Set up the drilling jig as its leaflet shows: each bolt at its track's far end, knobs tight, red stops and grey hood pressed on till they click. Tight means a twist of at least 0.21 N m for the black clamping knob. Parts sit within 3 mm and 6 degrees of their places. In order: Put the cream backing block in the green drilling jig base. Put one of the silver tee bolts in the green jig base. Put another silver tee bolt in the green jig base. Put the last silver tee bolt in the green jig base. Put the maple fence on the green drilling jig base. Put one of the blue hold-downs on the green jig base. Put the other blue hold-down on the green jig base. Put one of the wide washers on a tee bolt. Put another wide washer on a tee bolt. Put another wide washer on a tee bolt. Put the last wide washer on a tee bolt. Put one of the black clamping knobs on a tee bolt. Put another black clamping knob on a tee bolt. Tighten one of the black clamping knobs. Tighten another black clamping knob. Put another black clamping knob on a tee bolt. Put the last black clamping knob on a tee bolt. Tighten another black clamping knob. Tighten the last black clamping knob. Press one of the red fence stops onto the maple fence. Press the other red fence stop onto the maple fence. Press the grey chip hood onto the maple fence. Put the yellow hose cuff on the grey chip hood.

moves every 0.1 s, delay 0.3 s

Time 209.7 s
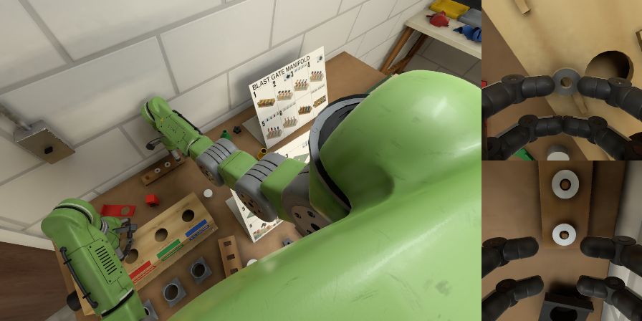C559 R429686371500600498435502576030t519476631i518522630m482520630r482476631e484615320 L405678281498600498517499402016t518519632i518487631m482495630r482507630e447637223

hold
Rm500512500
R492487501500497500500i500508500 L504498494
R489479490500494500500m500513500 L513495483
R488475473500489499500 L524491470
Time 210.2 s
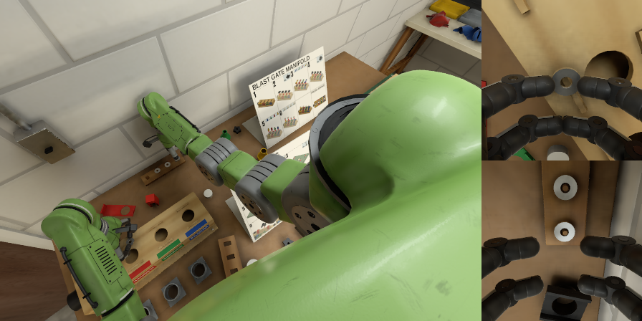C559 R428683370501600498436502576030t519476631i518522631m482521631r482476631e484614320 L405678281498600498517499402016t518519632i518487631m482495630r482507630e447637223

R491477454500484499500i500502500m500510500 L534487458
R503485440500479499500i500496500m500502500 L539484451501500500500
R518489435500475499500i500495500m500493500 L540482449
R531493438499473499500m500491500 L538483454500500500500
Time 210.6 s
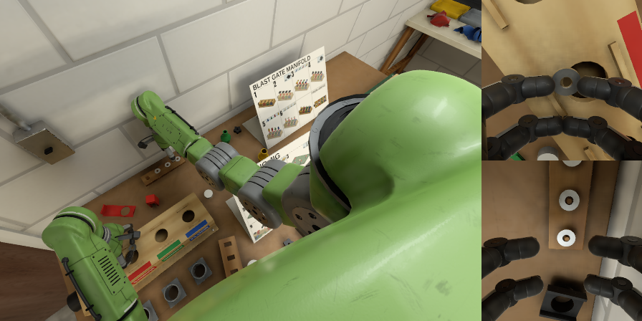C560 R426676361500600498428501569037t519476631i518529631m482531631r482476631e486617311 L413676271498600499517499402016t518519632i518487631m482495630r482507630e457636210

R539496444499472499500 L533486463
R542498449499472499500 L525490474499500500500
R543499450499471499500 L516494484
R543499450499471499500 L509497491
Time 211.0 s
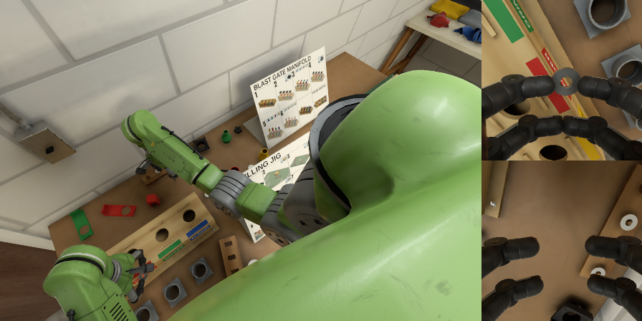C559 R434672337500600500408500540033t519476631i518525631m482526631r482476631e501626296 L429668253497600501517501402016t518519632i518487631m482495630r482507630e469631191

R543499450499472499500 L504499496
R543499449499471499500
R543501449499471499500
R542502448499471499500e530499487 Le502487496
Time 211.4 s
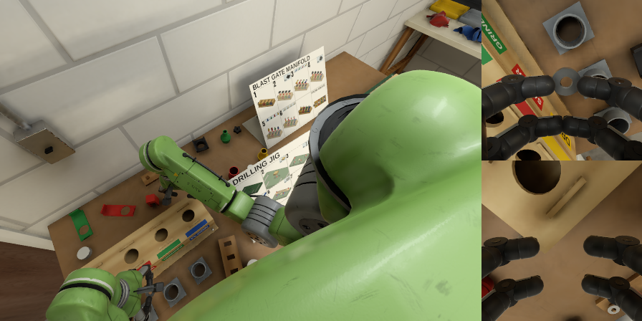C559 R451671318500600501400500505033t519476631i518525631m482524631r482476631e516629285 L434666247497600500517501402016t518519632i518487631m482495630r482507630e471628185

R542501447499471499500
R542500449499472500500
R541500452499474499500
R534498458498477499500
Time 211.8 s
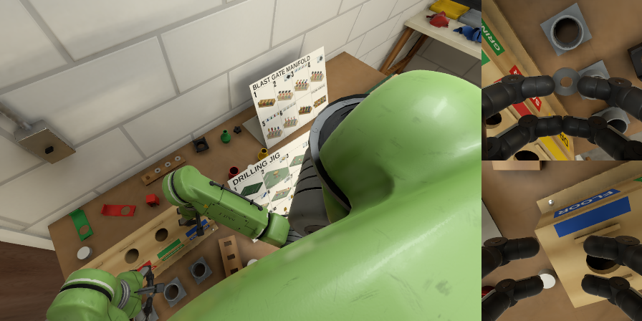C559 R469672298501600500407501464033t519476631i518525631m482524631r482476631e538630275 L435666246498600499517500401016t518519632i518487631m482495630r482507630e471627184

R527498467498481499500
R519499477499487499500
R511500486499492500500
R505500493499496500500
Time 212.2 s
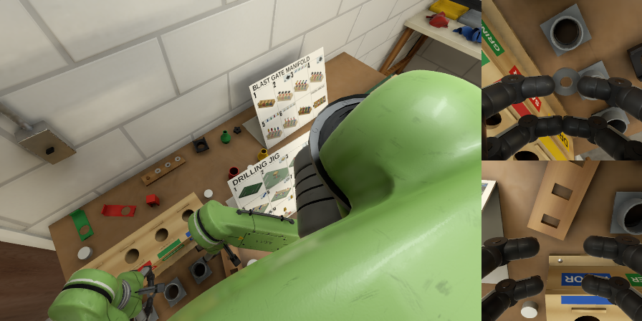C559 R486672278500600501426501432033t519476631i518525631m482524631r482476631e559628277 L434667246498600500517500402016t518519632i518487631m482495630r482507630e471626184

hold
R501500499
hold
hold
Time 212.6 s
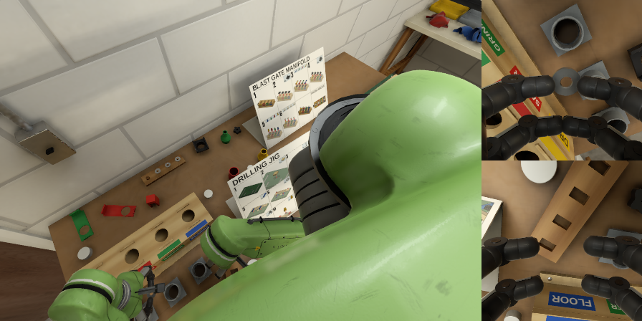C559 R491671272500600500436500423033t519476631i518525631m482524631r482476631e564627282 L434667246498600500517500402016t518519632i518487631m482495630r482507630e471626184

hold
hold
L499499500
L499498500
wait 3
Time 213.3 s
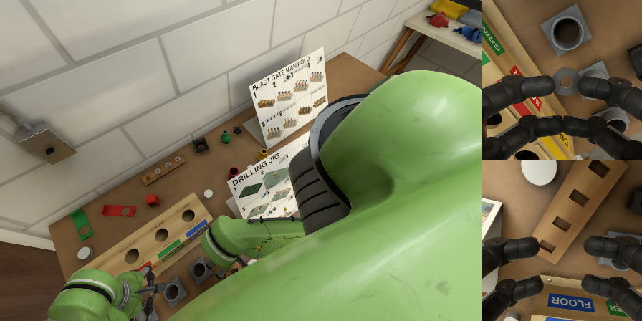C559 R492671272500600500436500423033t519476631i518525631m482524631r482476631e564627282 L434667246498600500517500402016t518519632i518487631m482495630r482507630e471626184

B500499500
B499496500
B498492500
B497489500
B497485500
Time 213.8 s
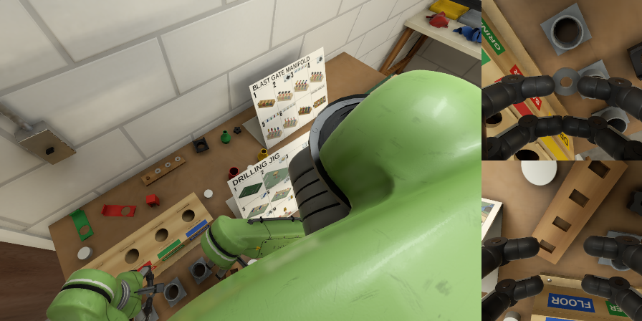C559 R492671272500600500436500423033t519476631i518525631m482524631r482476631e565627283 L434666246498600500517500402016t518519632i518487631m482495630r482507630e471626184

B496481500
B495477501
B494474501
B493470501
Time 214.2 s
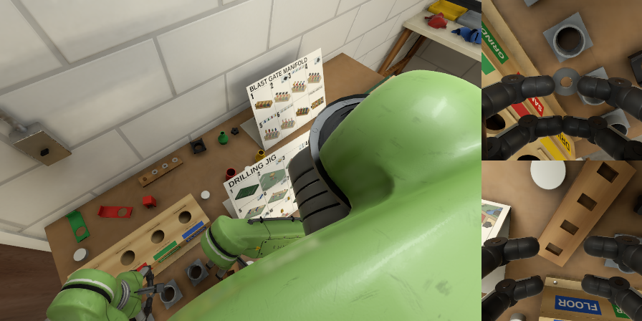C559 R492671272500600500436500423033t519476631i518525631m482524631r482476631e566627283 L435666246498600500517500402016t518519632i518487631m482495630r482507630e473626185

B492467500
B492464500
B491461500
B490458501
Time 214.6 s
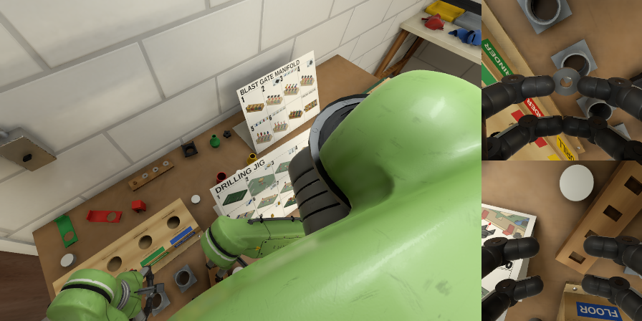C559 R492671272500600500436500423033t519476631i518525631m482524631r482476631e567627283 L435666246498600500517500402016t518519632i518487631m482495630r482507630e473626185

B490455501
B489451501
B488448501
B488446501
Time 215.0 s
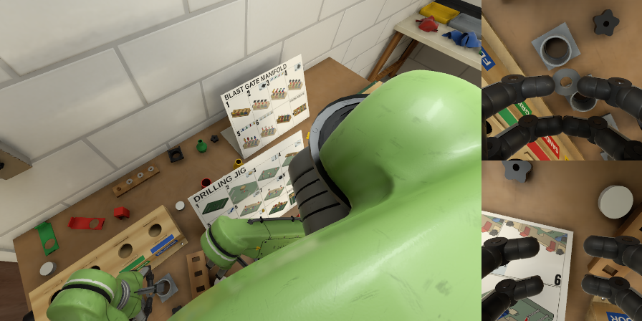C559 R492671272500600500436500423033t519476631i518525631m482524631r482476631e567627284 L434666246498600500517500402016t518519632i518487631m482495630r482507630e474626185

B488445500
B487442500
L500500501 B486440501
B486438501
